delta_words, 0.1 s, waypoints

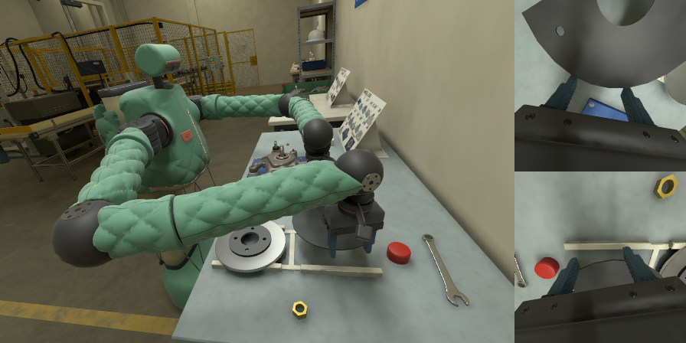R 165 434 400, 0 100 3, -100 0 -6, 72. L 146 435 630, 1 100 -3, -100 1 -9, 72. Base. Camera 535, -6 45 89, 99 12 0

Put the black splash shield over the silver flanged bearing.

R left 4 up 27 away 22 tipaway 1 close 1 L left 4 up 28 away 11 tipnear 1 close 1 B500500500
